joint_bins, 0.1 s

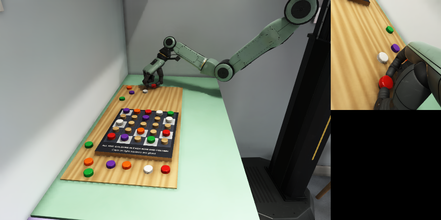R joints 31 35 78 31 -91 -52, 691 -230 15, 0 0 -100, 88 47 0, 14, tips 22 33 128, 23 78 130, 8 52 84, -13 49 75. Torso joints 539. Base. Camera 672 979 527, -4 -87 -48, -100 4 1

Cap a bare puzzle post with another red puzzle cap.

128 129 129 128 126 129 23 128 128 128 128 128 128 128 128 128 128 128 127 128 128 128 128
